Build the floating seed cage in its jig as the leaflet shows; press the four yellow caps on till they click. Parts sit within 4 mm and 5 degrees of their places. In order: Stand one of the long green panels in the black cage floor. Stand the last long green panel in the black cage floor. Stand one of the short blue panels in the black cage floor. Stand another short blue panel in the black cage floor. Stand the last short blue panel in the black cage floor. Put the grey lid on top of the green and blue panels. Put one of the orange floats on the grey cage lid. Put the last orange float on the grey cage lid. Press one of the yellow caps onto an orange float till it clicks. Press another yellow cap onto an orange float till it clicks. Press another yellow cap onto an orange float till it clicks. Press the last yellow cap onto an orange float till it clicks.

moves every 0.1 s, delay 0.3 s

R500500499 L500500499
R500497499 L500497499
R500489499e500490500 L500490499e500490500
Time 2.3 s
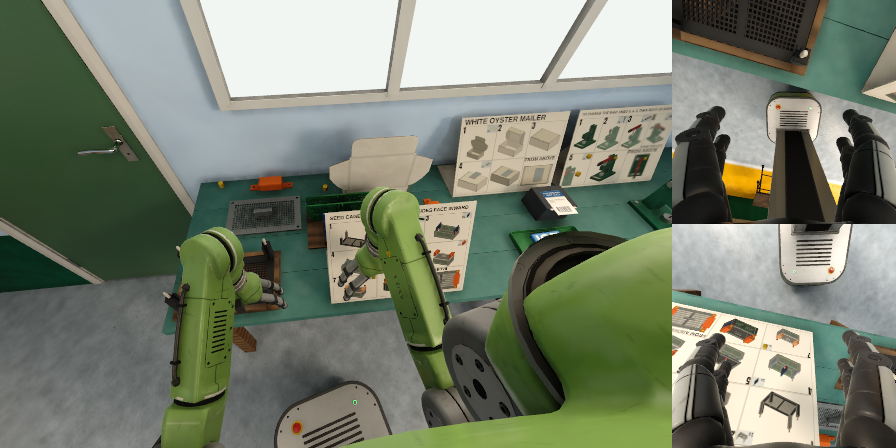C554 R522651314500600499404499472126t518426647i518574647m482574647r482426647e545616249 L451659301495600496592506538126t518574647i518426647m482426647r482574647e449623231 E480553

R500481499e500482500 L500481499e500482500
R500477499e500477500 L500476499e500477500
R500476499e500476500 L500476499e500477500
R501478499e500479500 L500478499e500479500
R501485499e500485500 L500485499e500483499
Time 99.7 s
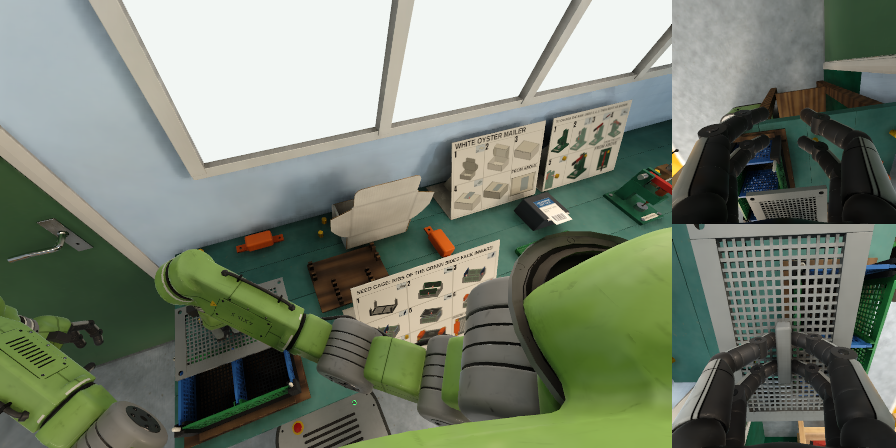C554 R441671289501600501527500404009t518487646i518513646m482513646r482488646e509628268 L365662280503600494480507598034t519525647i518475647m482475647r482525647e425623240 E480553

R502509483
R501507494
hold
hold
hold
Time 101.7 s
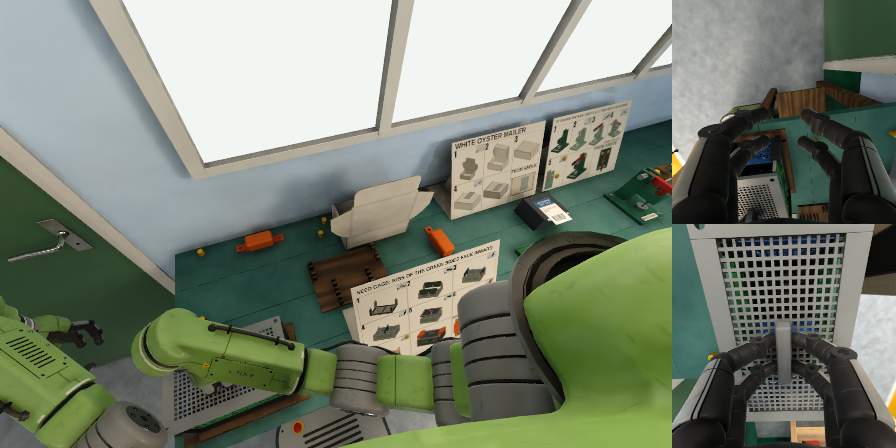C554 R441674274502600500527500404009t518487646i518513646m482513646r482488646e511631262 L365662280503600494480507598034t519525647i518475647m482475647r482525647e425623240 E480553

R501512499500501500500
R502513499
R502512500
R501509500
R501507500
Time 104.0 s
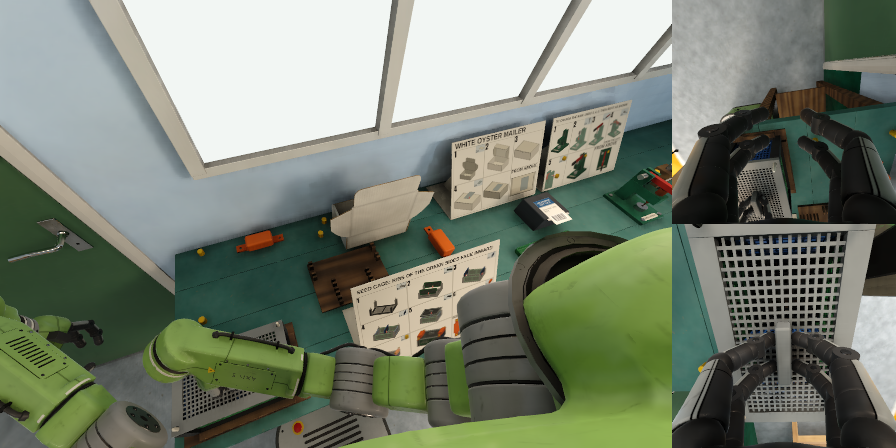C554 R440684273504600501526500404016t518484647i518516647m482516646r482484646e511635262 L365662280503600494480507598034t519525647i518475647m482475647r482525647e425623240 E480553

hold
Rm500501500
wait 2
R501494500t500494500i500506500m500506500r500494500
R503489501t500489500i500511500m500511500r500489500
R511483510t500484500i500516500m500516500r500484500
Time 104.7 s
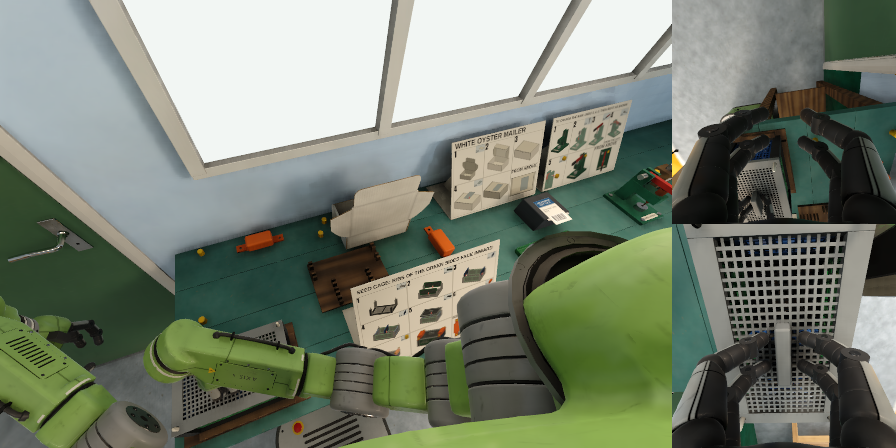C554 R441684273504600501526500404032t518476647i518524647m482524646r482476646e511635262 L365662280503600494480507598034t519525647i518475647m482475647r482525647e425623240 E480553

R521481522t500482500i500518500m500518500r500482500
R530485531500499500500t500482500i500519500m500519500r500481500
R536491536t500482500i500519500m500519500r500481500
R539494538t500482500i500519500m500519500r500481500
R540494540t500486500i500515500m500515500r500485500
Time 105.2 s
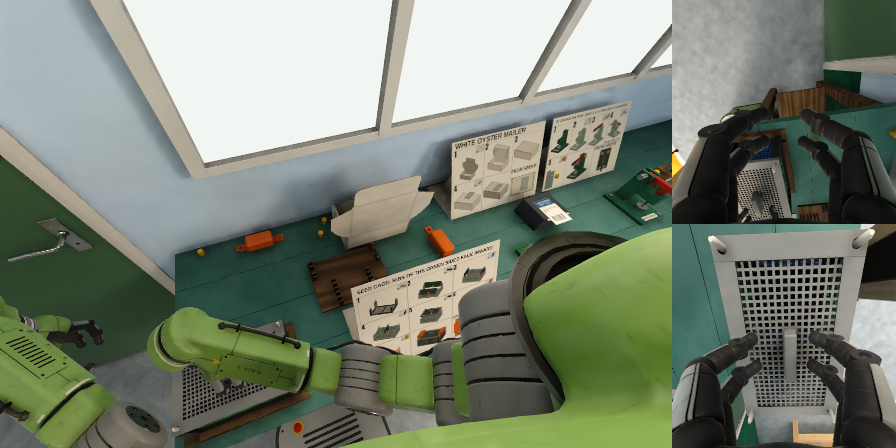C554 R446677280503600501527500404067t518458647i518541647m482541647r482459647e517633264 L365662280503600494480507598034t519525647i518475647m482475647r482525647e425623240 E480553

R541496539t500491500
R541498538500499499500
R540500537
R540500537
R541500536t500501500
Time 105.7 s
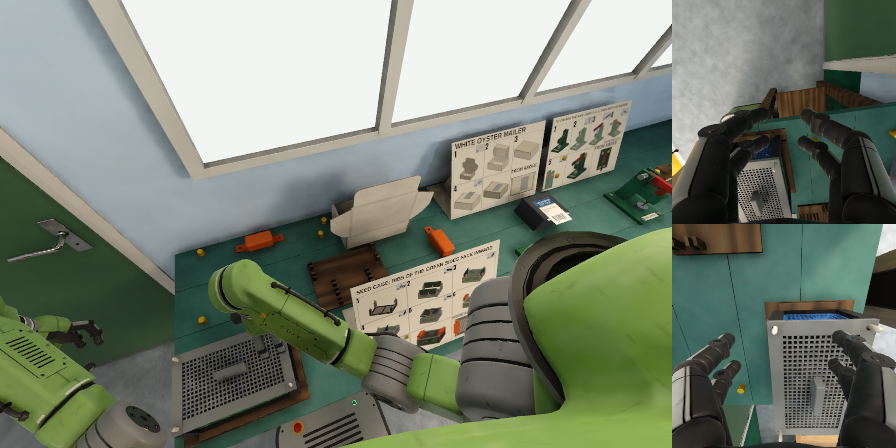C554 R469674303503600501528500404113t519435647i518564647m482564647r482436647e529632265 L365662280503600494480507598034t519525647i518475647m482475647r482525647e424623240 E480553

R542500536501500500500
R544501535e509495500
R545502535
R546502534
R546502532
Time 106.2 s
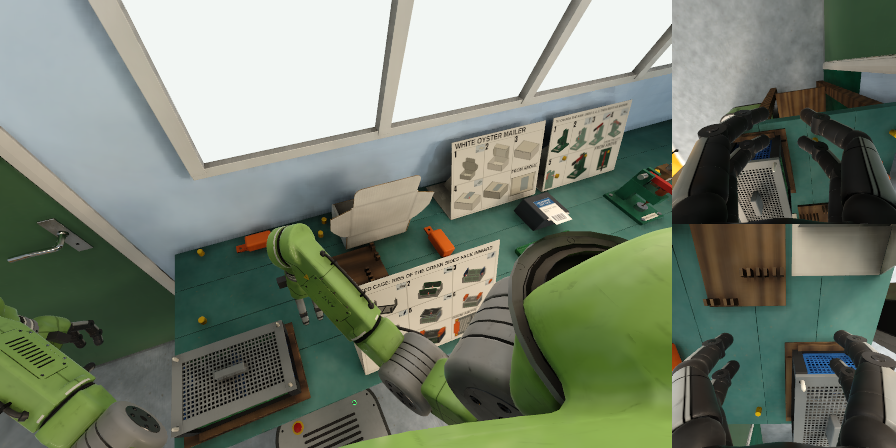C554 R488675320502600501528500404113t519436647i518564647m482564647r482436647e536631266 L365662280503600494480507598034t519525647i518475647m482475647r482525647e424623240 E480553

R547502531
R547503531500499499500
R547503530
R548504529501500500500
R549506526501500500500
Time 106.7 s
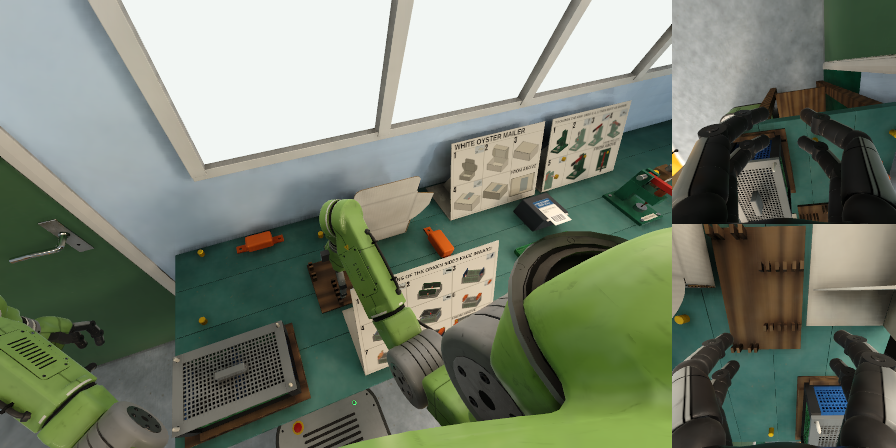C554 R512677338502600500528500404113t519436647i518564647m482564647r482436647e538631269 L365663280503600494480507598034t519525647i518475647m482475647r482525647e424623240 E480553

R550507524
R550507523
R551508523
R552509521
R553509520
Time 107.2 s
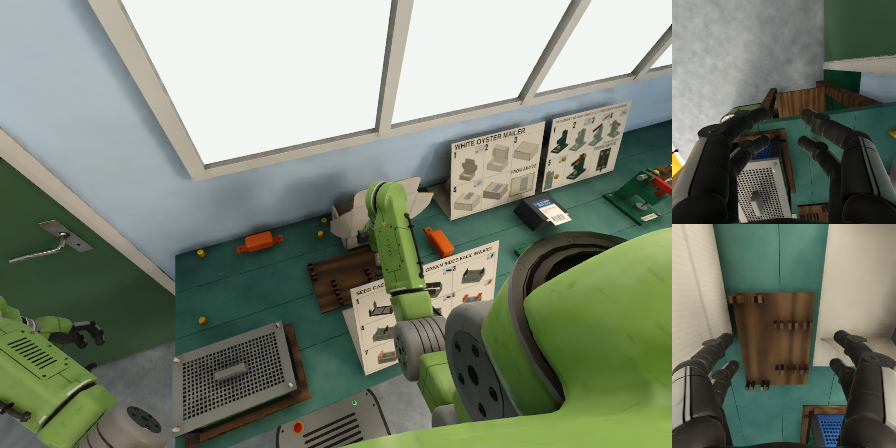C554 R537680352502600500529499404113t519436647i518564647m482564647r482436647e541630278 L365663280503600494480507598034t519525647i518475647m482475647r482525647e424623240 E480553

R553509519500500500500
R552510518
R552511518
R551511519
R551513521
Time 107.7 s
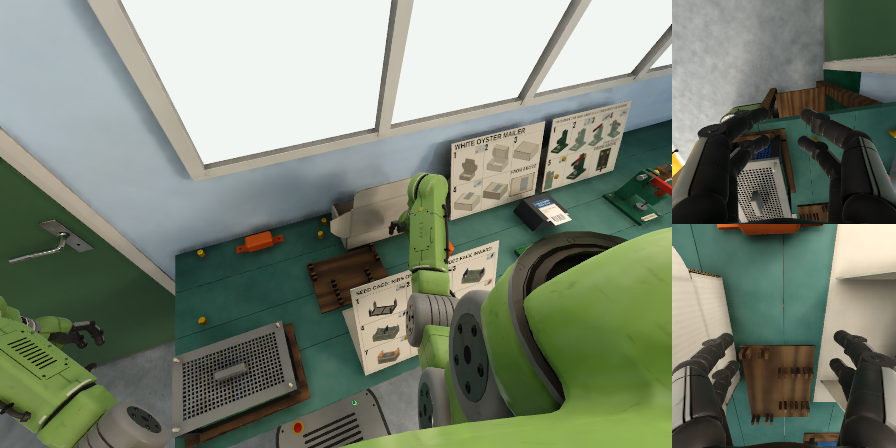C554 R568685364501600499529499404113t519436647i518564647m482564647r482436647e549628290 L365663280503600494480507598034t519525647i518475647m482475647r482525647e424623239 E480553

R550515521501500500500
R546516522
R539515523
R524512518
R510507511
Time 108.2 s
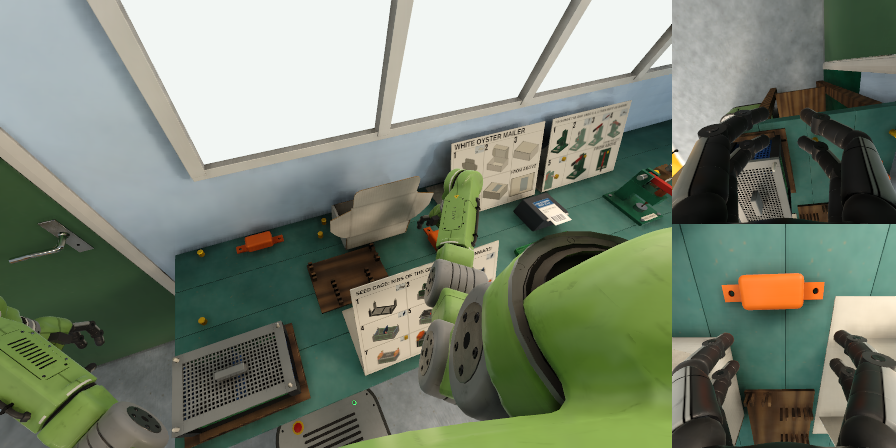C554 R594693375500600498529499404113t519436647i518564647m482564647r482436647e562623305 L365663280503600494480507598034t519525647i518475647m482475647r482525647e424623239 E480553

R502503504
hold
hold
R500499499
R500500499500499500500
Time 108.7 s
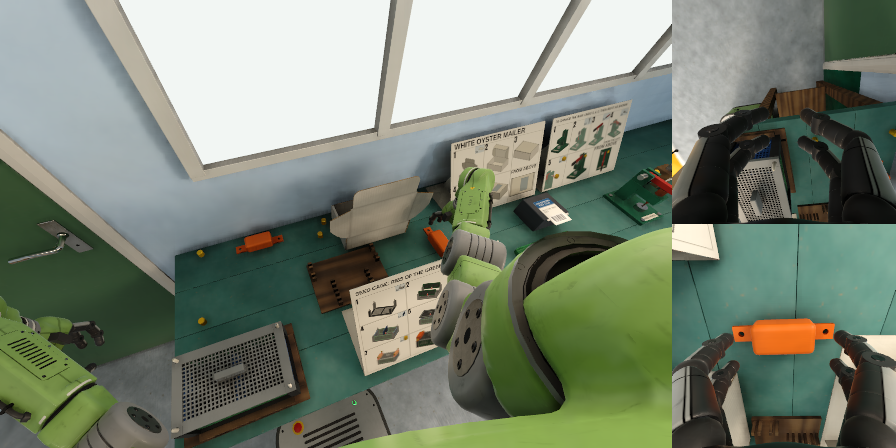C554 R600698381500600499529499404113t519436647i518564647m482564647r482436647e566619312 L365663280503600494480507598034t519525647i518475647m482475647r482525647e424623239 E480553

hold
R500499499
hold
hold
hold
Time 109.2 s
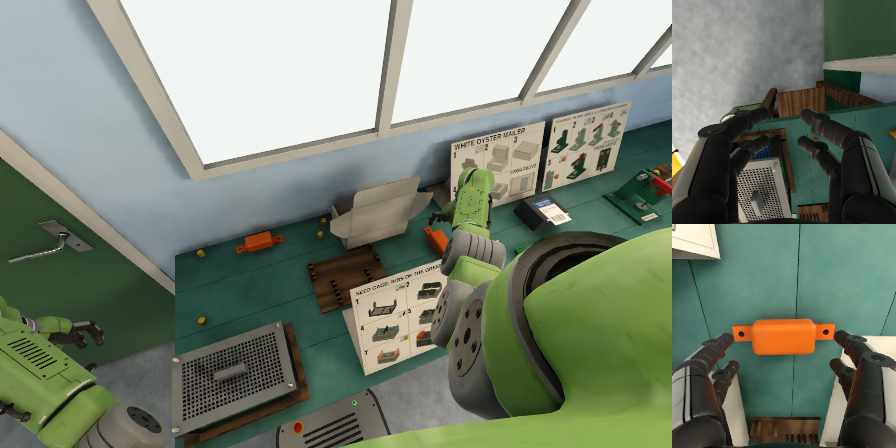C554 R600698381501600499530499405113t519436647i518564647m482564647r482436647e566619312 L365663280503600494480507598034t519525647i518475647m482475647r482525647e424623239 E480553

hold
hold
R499499499
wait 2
R499499498
hold
R500500499
R500504499
R500511499500501500500
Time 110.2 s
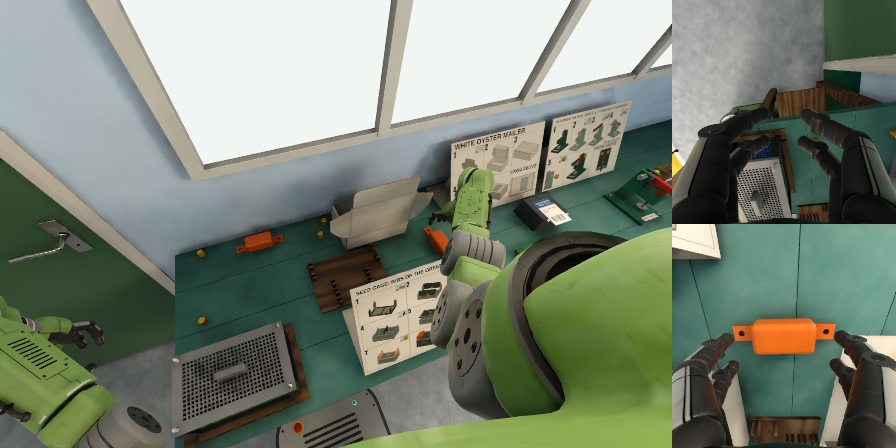C554 R600698381501600499530499405113t519436647i518564647m482564647r482436647e566619312 L365663280503600494480507598034t519525647i518475647m482475647r482525647e424623239 E480553

R500520499
R500525500
R500521499
R500514499
R500506499
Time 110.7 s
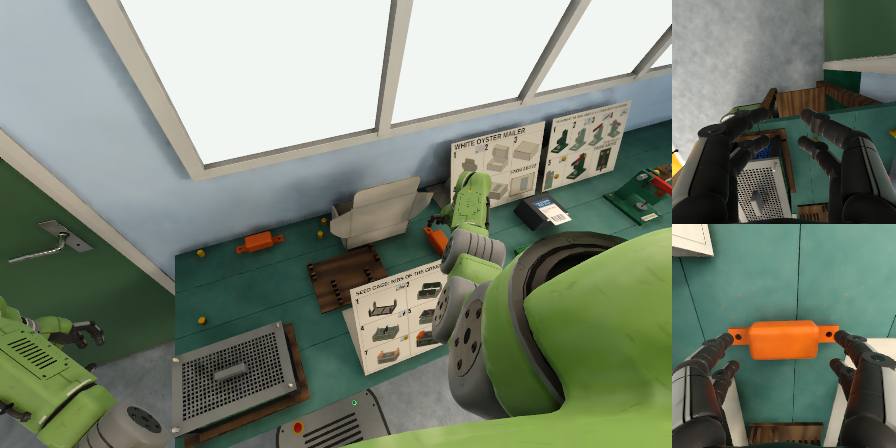C554 R600704381501600499529499404113t519436647i518564647m482564647r482436647e567619315 L365663280503600494480507598034t519525647i518475647m482475647r482525647e424623239 E480553

hold
hold
hold
Rt500503500i500499500m500498500r500502500
Rt500505500i500497500m500496500r500504500
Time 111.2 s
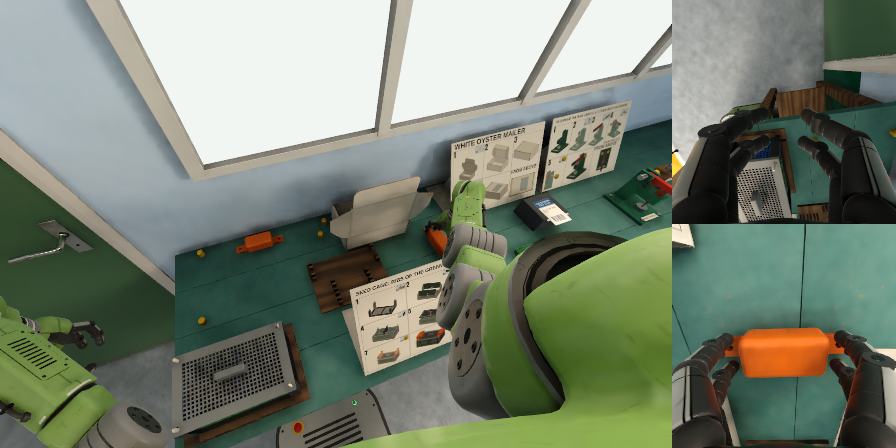C554 R600710381501600499529499404113t519436647i518564647m482564647r482436647e568618316 L365663280503600494480507598034t519525647i518475647m482475647r482525647e424623239 E480553

Rm500496500
Ri500497500m500496500r500504500
Rt500502500i500497500m500496500r500504500
Ri500497500m500496500
Rt500502500i500497500m500496500r500504500
Rt500502500i500497500m500496500r500504500
Rt500503500i500497500m500495500r500504500
Rt500503500i500496500m500495500r500504500
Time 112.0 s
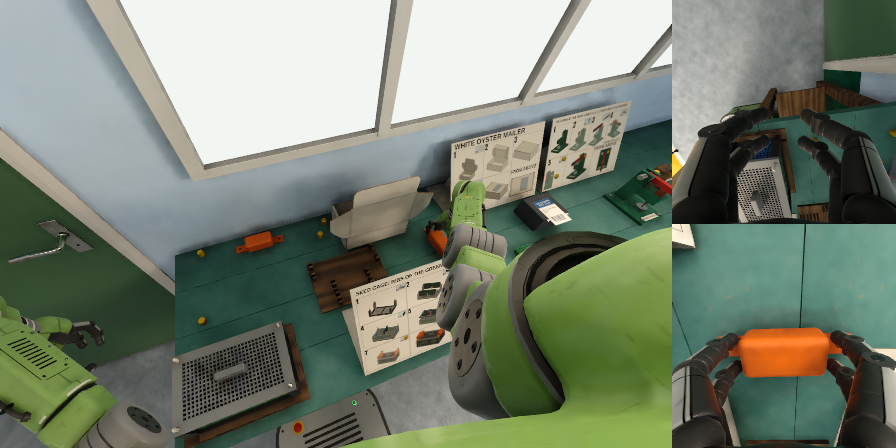C554 R600710381501600499529499404100t518442647i518559647m482556647r482443647e568618316 L365663280503600494480507598034t519525647i518475647m482475647r482525647e424623239 E480553

Rt500503500m500501500r500499500
Rt500503500i500496500m500501500
Rt500498500i500496500
R499494499t500504500i500494500m500492500r500507500
R499486498t500515500i500478500m500476500r500524500
R494472494t500527498i500465497m500462496r500538496
R486460489t500529498i500460495m500459495r500541495
R476458481
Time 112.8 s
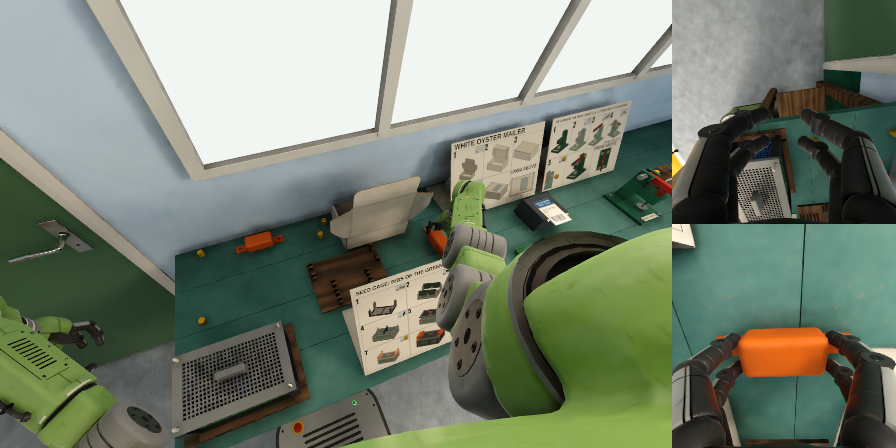C554 R600708381501600499529499404093t518445647i518554647m482554646r482445647e567619314 L365663280503600494480507598034t519525647i518475647m482475647r482525647e424623239 E480553

R468462473500500500500
R461469470
R458474471
R455479472
R452483473
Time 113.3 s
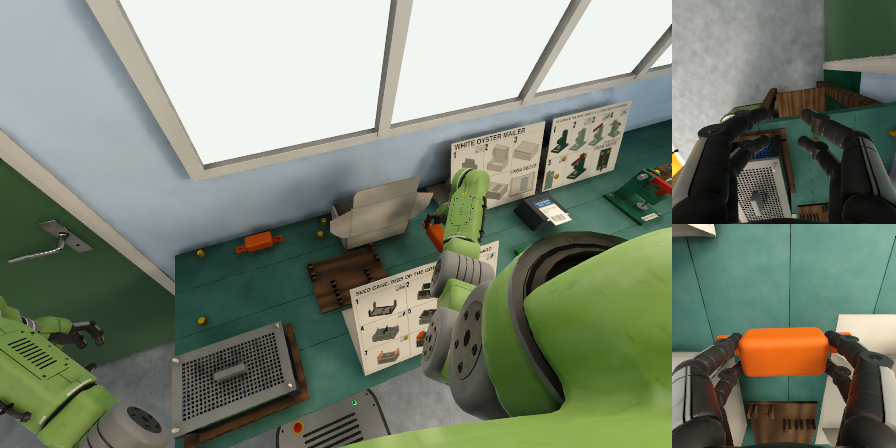C554 R589689372501600501529501404090t518447647i518552647m482552647r482447647e556626297 L365663280503600494480507598034t519525647i518475647m482475647r482525647e424623239 E480553

R451486474
R451488474
R449490476498501501500
R448491478
R448492479
